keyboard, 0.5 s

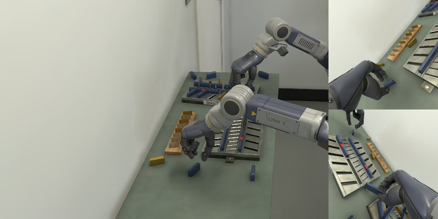R 219 679 1444, -8 100 2, -97 -8 -25, 5, tips 14 36 125, 24 55 126, 7 56 125, -10 42 56, -22 42 51. L 42 696 1082, -6 100 4, 82 7 -57, 19, tips 15 -29 125, 24 -63 126, 6 -63 126, -10 -40 66, -21 -39 59. Base. Camera 759, -4 45 89, 100 8 0

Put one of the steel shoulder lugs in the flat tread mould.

R> a6 r1 s76 i1 e19 x5 L> a20 f1 s18 e3
